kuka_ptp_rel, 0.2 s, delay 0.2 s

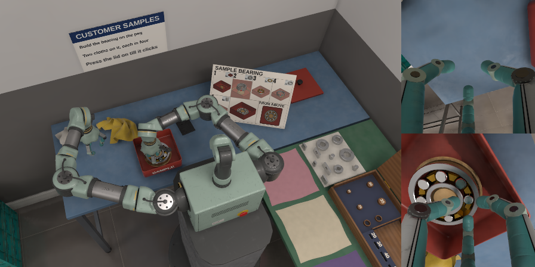R joints 94 -16 -100 79 -114 96 135, 398 191 64, 1 0 -100, -35 94 -1, 28, tips 0 -22 147, 20 11 147, -19 11 146. L joints 110 64 -105 91 -119 114 -94, 485 438 165, 0 0 -100, 12 -99 0, 45, tips 0 30 147, 27 -15 146, -26 -15 147. Torso joints 305. Base. Camera -448 269 1560, 50 -19 -84, -35 -94 1

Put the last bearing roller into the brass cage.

R: PTP_REL {A1 0.58, A2 3.02, A3 -0.42, A4 -0.81, A5 0.80, A6 0.04, A7 -3.98}
R: GRIP(28.3)
L: GRIP(44.3)
